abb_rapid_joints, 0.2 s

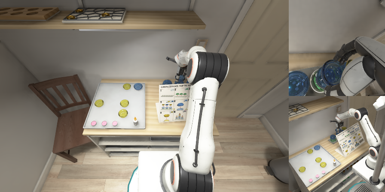R joints 8 40 83 -48 35 52, 791 -162 151, 0 0 -100, 76 -65 0, 79, tips 22 14 177, 34 115 178, 9 115 178, -15 61 80, -31 59 72. Torso joints 586. Base. Head 0 50. Camera 19 155 828, 64 0 -77, 0 -100 0
MoveAbsJ [8.5,39.6,83.3,-47.8,35.2,51.9], vmax, fine, tool0;
g_MoveTo 79.2;
Set_thumb [22.2,14.1,176.9];
Set_index [34.2,114.5,178.1];
Set_middle [8.8,114.6,177.8];
Set_ring [-14.5,60.8,79.8];
Set_little [-31.1,59.4,72.5];
Set_torso [586.4];
Set_base [0.0,0.0,0.0];
Set_head [-0.1,50.5];

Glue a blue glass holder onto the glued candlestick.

MoveAbsJ [9.2,40.6,83.4,-49.1,33.7,53.7], vmax, fine, tool0;
g_MoveTo 64.3;
Set_thumb [22.8,27.6,176.0];
Set_index [33.5,108.1,177.9];
Set_middle [8.6,108.2,176.9];
Set_ring [-14.5,60.6,79.8];
Set_little [-30.4,59.3,72.5];
Set_base [0.1,0.0,0.0];
